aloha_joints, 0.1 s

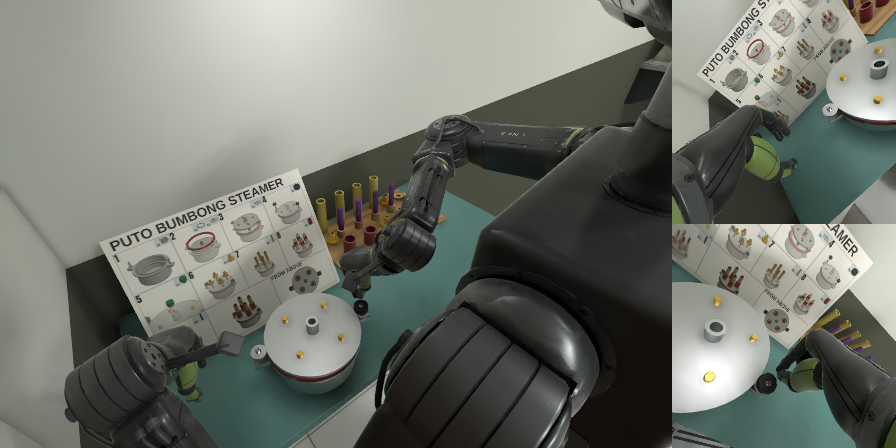R joints 80 6 -103 121 41 -102 118, 345 44 926, 0 0 -100, 100 -5 0, 0, tips 12 44 123, 17 50 125, 6 45 62, -10 43 56, -22 42 51. L joints 6 27 31 126 52 -108 -19, 370 367 971, 0 0 -100, -93 36 0, 36, tips 15 -21 124, 24 -72 125, 7 -72 125, -10 -40 66, -21 -39 60. Torso joints 463. Base. Camera 11 356 1470, 61 -49 -62, -66 -75 -6
[0.109, 0.477, 0.546, 2.200, 0.900, -1.884, -0.336, 0.37, 0.015, -0.021, 0.124, 0.024, -0.072, 0.125, 0.007, -0.072, 0.125, -0.010, -0.040, 0.066, -0.021, -0.039, 0.060, 1.393, 0.111, -1.798, 2.113, 0.722, -1.778, 2.065, 0.00, 0.012, 0.044, 0.123, 0.017, 0.050, 0.125, 0.006, 0.045, 0.062, -0.010, 0.043, 0.056, -0.022, 0.042, 0.051, 0.463, 0.000, 0.000, 0.000]

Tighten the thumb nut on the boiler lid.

[0.109, 0.477, 0.546, 2.200, 0.900, -1.884, -0.336, 0.37, 0.015, -0.021, 0.124, 0.024, -0.072, 0.125, 0.007, -0.072, 0.125, -0.010, -0.041, 0.066, -0.021, -0.039, 0.060, 1.387, 0.104, -1.793, 2.107, 0.729, -1.798, 2.084, 0.00, 0.019, 0.073, 0.108, 0.023, 0.020, 0.108, 0.006, 0.044, 0.063, -0.010, 0.042, 0.056, -0.022, 0.042, 0.051, 0.463, 0.000, 0.000, 0.000]
